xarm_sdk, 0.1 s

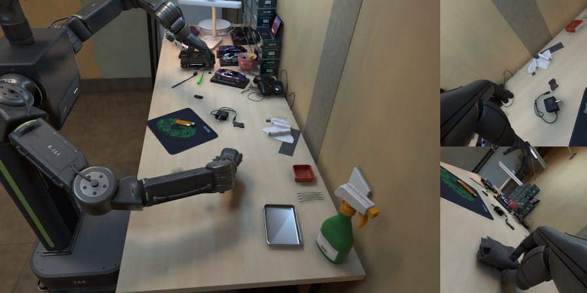R 616 -166 21, 13 40 -91, 28 86 42, 6, tips 13 26 105, 13 52 106, 5 37 60, -9 34 52, -18 33 47. L 539 182 205, 0 0 -100, -100 0 0, 81, tips 13 10 103, 18 -89 104, 3 -90 105, -11 -90 102, -24 -88 86. Camera 538 -867 696, 6 76 -64, 100 -7 0
right.set_servo_cartesian([615.8, -165.7, 20.6, 155.0, -0.2, 162.0])
right.set_gripper_position(60)
right.move_thumb(12.5, 26.0, 104.7)
right.move_index(13.0, 52.0, 105.5)
right.move_middle(5.5, 36.5, 60.0)
right.move_ring(-8.6, 34.2, 51.7)
right.move_little(-17.8, 33.1, 47.0)
left.set_servo_cartesian([538.6, 182.3, 205.4, 179.9, 0.0, -90.0])
left.set_gripper_position(850)
left.move_thumb(12.6, 10.3, 103.3)
left.move_index(17.7, -89.0, 104.3)
left.move_middle(3.3, -89.5, 105.2)
left.move_ring(-10.5, -90.1, 102.1)
left.move_little(-23.7, -87.9, 85.7)

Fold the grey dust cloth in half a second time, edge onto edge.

right.set_servo_cartesian([616.0, -164.7, 31.7, 155.0, -0.2, 162.0])
right.set_gripper_position(179)
right.move_thumb(12.5, 19.0, 104.7)
right.move_index(13.0, 59.0, 105.5)
right.move_middle(5.5, 36.7, 62.2)
right.move_ring(-8.8, 33.3, 55.5)
right.move_little(-17.2, 32.8, 47.7)
left.set_servo_cartesian([538.4, 182.3, 205.5, 180.0, 0.0, -90.0])
